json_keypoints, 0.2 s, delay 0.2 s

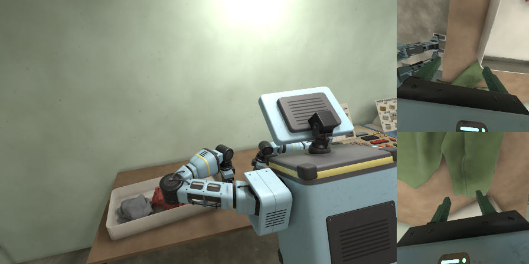R 475 58 137, 10 26 -96, -93 36 0, 60. L 337 283 220, 0 -5 -100, 100 1 0, 98. Base. Camera -450 529 906, 91 -14 -40, -19 -98 -9
{"right": {"points": [463.1, 26.6, 251.8, 512.4, 43.8, 136.6, 438.1, 72.4, 136.6]}, "left": {"points": [336.9, 288.4, 340.2, 396.6, 283.3, 220.6, 278.3, 282.4, 220.1]}, "base": [0.0, 0.0, 0.000]}

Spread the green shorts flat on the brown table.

{"right": {"points": [458.8, 92.6, 204.4, 508.4, 117.8, 93.2, 449.5, 146.7, 92.8]}, "left": {"points": [310.0, 301.4, 356.7, 376.6, 299.4, 237.6, 247.7, 282.6, 236.8]}}
